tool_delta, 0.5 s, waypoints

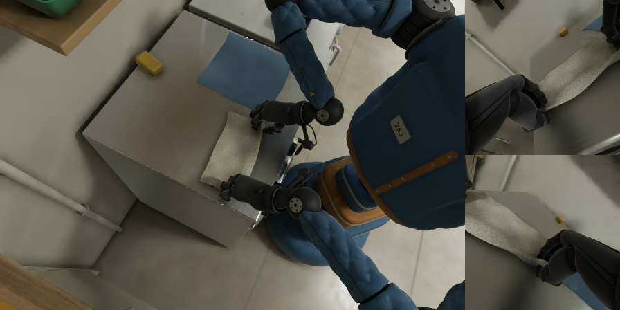R 163 747 413, -15 99 7, -90 -17 40, 13, tips 18 37 121, 25 65 123, 6 68 123, -14 67 121. L 87 748 209, -16 98 7, 90 18 -39, 18, tips 18 -33 122, 25 -66 124, 6 -68 124, -14 -67 121. Camera 1618, 9 92 39, 100 -9 0

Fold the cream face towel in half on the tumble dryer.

R500507500501500500507t498491503i501503501m500493501r500492500 L500493500501500500482t502474489i499519495m500512497r500506500
